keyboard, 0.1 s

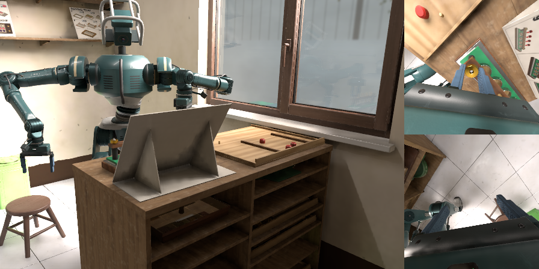R -749 561 1492, 0 100 0, -99 0 -14, 110. L -74 329 1476, -1 100 0, -19 -1 -98, 29. Base. Camera 1244, 0 25 97, 100 -2 0

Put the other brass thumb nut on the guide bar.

L> e10 x6
